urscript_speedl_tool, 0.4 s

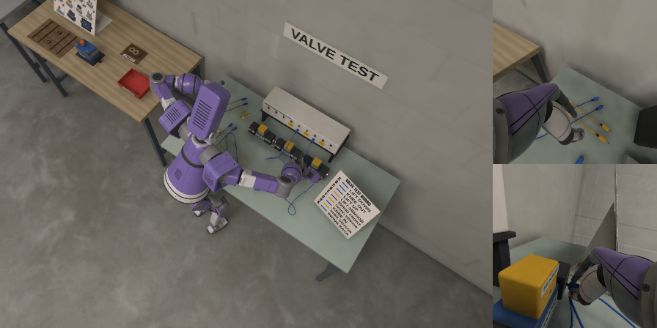R 494 2134 872, 44 87 20, 76 -25 -60, 4, tips 12 35 123, 16 63 126, 7 45 62, -10 43 56. L -78 2015 1362, 57 78 -24, 21 -42 -88, 13, tips 15 -27 124, 15 -67 125, 6 -43 74, -10 -40 66. Base. Camera 2198, 2 91 41, 100 -2 0

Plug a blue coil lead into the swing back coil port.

speedl(in_tool([-0.020, 0.006, 0.003, 0.05, 0.03, -0.11]), a=5) # right
rq_move(214) # right
set_thumb([0.006, -0.024, 0.003]) # right
set_index([0.000, 0.011, 0.000]) # right
set_middle([0.000, 0.000, 0.013]) # right
set_ring([0.000, -0.003, 0.012]) # right
speedl(in_tool([0.000, 0.000, 0.000, 0.00, 0.00, 0.00]), a=5) # left
rq_move(219) # left
set_thumb([0.000, 0.000, 0.000]) # left
set_index([0.000, 0.000, 0.000]) # left
set_middle([0.000, 0.000, 0.000]) # left
set_ring([0.000, 0.000, 0.000]) # left
set_base([0.000, 0.000, 0.000])
